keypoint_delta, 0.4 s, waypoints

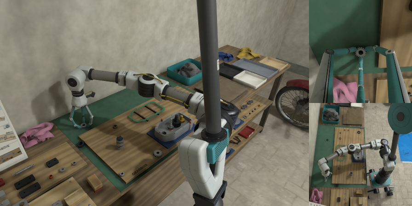R -369 859 1031, 0 100 1, 18 1 -98, 32, tips 0 -21 199, 20 12 199, -19 12 199. Base. Camera 872, 2 56 83, 100 -3 0

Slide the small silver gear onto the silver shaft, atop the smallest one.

R500496499503500485497500515t500514496i483490494m518487493 B500500500
